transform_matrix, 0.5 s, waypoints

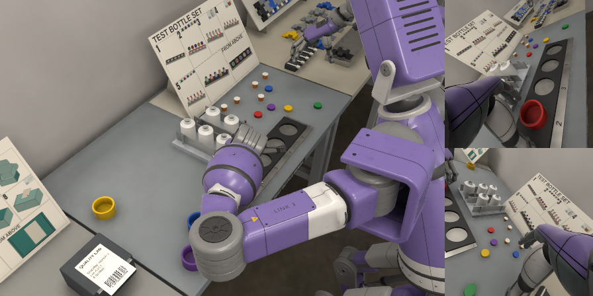R 449 -344 162, 0 0 -100, 87 50 0, 96, tips 15 -12 123, 24 105 124, 6 106 125, -10 40 66. L 416 110 62, 1 1 -100, -72 69 0, 80, tips 15 1 125, 24 -93 126, 6 -94 126, -10 -41 62. Base. Camera -17 792 922, 42 -58 -70, -81 -58 -1
right matrix: -0.499 0.867 0.001 0.449 0.867 0.499 -0.004 -0.344 -0.004 -0.001 -1.000 0.162; gripper: 0.096; thumb: 0.015 -0.012 0.123; index: 0.024 0.105 0.124; middle: 0.006 0.106 0.125; ring: -0.010 0.040 0.066
left matrix: -0.690 -0.724 0.005 0.416 -0.724 0.690 0.006 0.110 -0.008 0.001 -1.000 0.062; gripper: 0.080; thumb: 0.015 0.001 0.125; index: 0.024 -0.093 0.126; middle: 0.006 -0.094 0.126; ring: -0.010 -0.041 0.062
base: 0.000 0.000 0.000

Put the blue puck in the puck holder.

right matrix: -0.499 0.867 0.001 0.449 0.867 0.499 -0.005 -0.344 -0.005 -0.002 -1.000 0.162; middle: 0.005 0.106 0.125
left matrix: -0.435 -0.900 0.000 0.422 -0.900 0.435 -0.002 0.290 0.002 -0.001 -1.000 0.063; gripper: 0.081; index: 0.023 -0.095 0.126; ring: -0.010 -0.041 0.066
